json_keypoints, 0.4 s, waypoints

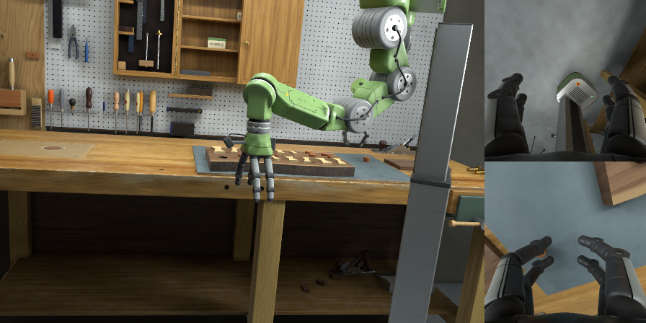R 216 -588 968, 0 0 -100, 99 12 0, 40, tips 19 -28 147, 18 28 146, -18 28 147, -18 -28 147. L 310 479 983, 0 0 -100, 65 -76 0, 126, tips 18 74 147, 18 -74 147, -18 -74 147, -18 74 147. Base. Camera -87 1599 1315, 35 -91 -22, -92 -38 8
{"right": {"points": [216.1, -588.1, 1087.8, 186.7, -591.6, 967.7, 245.8, -584.4, 967.8], "thumb": [18.6, -27.7, 146.5], "index": [18.4, 27.9, 146.4], "middle": [-18.4, 27.9, 146.6], "ring": [-18.4, -27.8, 146.6]}, "left": {"points": [311.0, 479.2, 1102.8, 358.2, 423.8, 982.7, 262.7, 534.3, 983.0], "thumb": [18.4, 74.0, 146.6], "index": [18.4, -74.1, 146.5], "middle": [-18.4, -74.1, 146.5], "ring": [-18.4, 74.1, 146.5]}, "base": [0.0, 0.0, 0.000]}

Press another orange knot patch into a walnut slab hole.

{"right": {"points": [154.7, -650.8, 1070.3, 124.8, -649.5, 950.3, 183.9, -654.9, 950.2], "thumb": [18.6, -27.6, 146.5], "index": [18.4, 27.6, 146.1], "middle": [-18.4, 27.5, 146.6], "ring": [-18.4, -27.4, 146.6]}, "left": {"points": [310.5, 478.3, 1103.2, 357.8, 422.8, 983.1, 262.3, 533.4, 983.4]}, "base": [0.1, 0.1, 0.000]}
